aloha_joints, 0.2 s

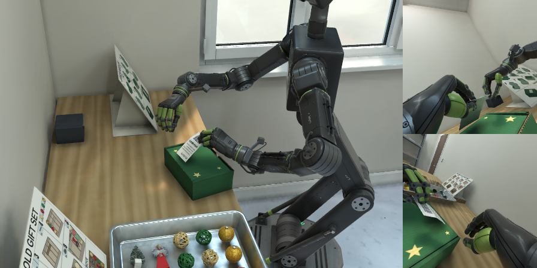R joints 48 2 -49 73 72 -47 -26, 518 173 939, 1 51 -86, 38 79 47, 6, tips 14 36 125, 21 57 125, 4 58 125, -13 58 122, -28 60 110. L joints -27 72 -27 125 81 51 -25, 384 258 952, 82 -38 -42, -47 -2 -88, 0, tips 16 -39 125, 22 -50 124, 5 -49 122, -10 -43 56, -22 -42 51. Torso joints 443. Base. Camera 188 1630 1791, 12 -85 -51, -99 -16 2
[-0.478, 1.261, -0.468, 2.177, 1.413, 0.897, -0.434, 0.00, 0.016, -0.039, 0.125, 0.022, -0.050, 0.124, 0.005, -0.049, 0.122, -0.010, -0.043, 0.056, -0.022, -0.042, 0.051, 0.834, 0.042, -0.853, 1.277, 1.263, -0.820, -0.462, 0.06, 0.014, 0.036, 0.125, 0.021, 0.057, 0.125, 0.004, 0.058, 0.125, -0.013, 0.058, 0.122, -0.028, 0.060, 0.110, 0.443, 0.000, 0.000, 0.000]

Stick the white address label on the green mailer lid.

[-0.477, 1.259, -0.470, 2.173, 1.409, 0.897, -0.431, 0.00, 0.017, -0.054, 0.119, 0.021, -0.042, 0.120, 0.005, -0.043, 0.118, -0.010, -0.044, 0.056, -0.021, -0.041, 0.051, 0.836, 0.041, -0.857, 1.278, 1.254, -0.821, -0.455, 0.06, 0.015, 0.036, 0.125, 0.021, 0.058, 0.126, 0.004, 0.057, 0.125, -0.013, 0.058, 0.122, -0.028, 0.060, 0.110, 0.443, 0.000, 0.000, 0.000]
